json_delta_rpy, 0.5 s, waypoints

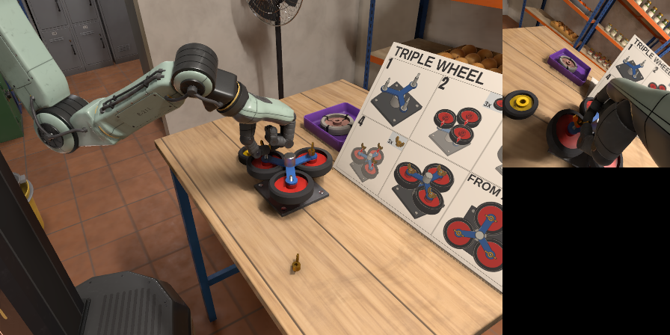R 591 -142 933, 7 2 -100, 96 28 7, 0, tips 22 44 128, 26 62 130, 8 54 76, -14 51 68. Camera 476 -818 1377, 8 82 -57, 98 -16 -9

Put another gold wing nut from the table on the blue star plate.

{"arm": {"position": {"x": -0.1, "y": -0.5, "z": -6.5}, "rotation": {"roll": 0.4, "pitch": -0.1, "yaw": 0.1}, "thumb": {"thumb_x": 0.6, "thumb_y": 3.9, "thumb_z": -2.0}, "index": {"index_x": 0.6, "index_y": -4.2, "index_z": -3.0}, "middle": {"middle_x": 0.0, "middle_y": -0.4, "middle_z": 0.0}, "ring": {"ring_x": 0.0, "ring_y": 0.1, "ring_z": 0.0}}}
